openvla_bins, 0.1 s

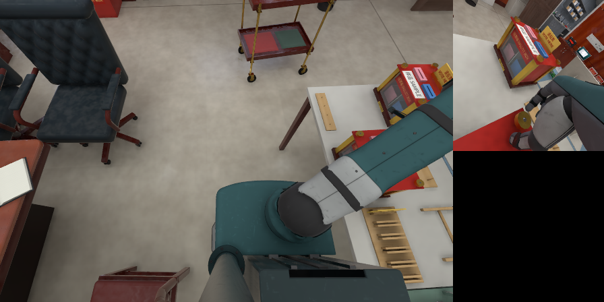R 707 -83 818, 1 42 91, 84 -50 22, 28, tips 15 17 124, 15 76 125, 7 43 75. Base. Head 0 66. Camera 1716, 0 -41 -91

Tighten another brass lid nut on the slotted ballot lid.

128 128 128 128 128 128 55 128 130 128 128 126 128 128 128 128 128 128 128 128 128
